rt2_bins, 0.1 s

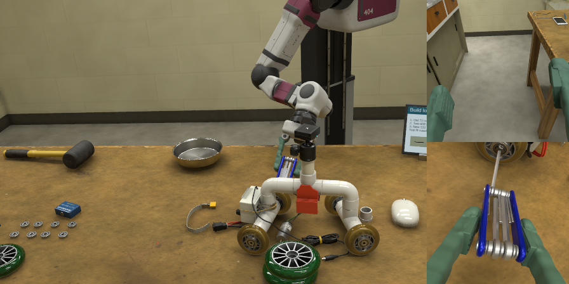R 277 -533 55, 26 -67 -69, -86 -49 15, 36. L 436 474 228, 70 -68 -22, -64 -74 21, 100. Camera 1127 -1279 669, -77 48 -42, 56 82 -9

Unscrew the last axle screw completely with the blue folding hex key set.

0 128 128 128 128 128 128 106 128 128 128 128 128 128 0
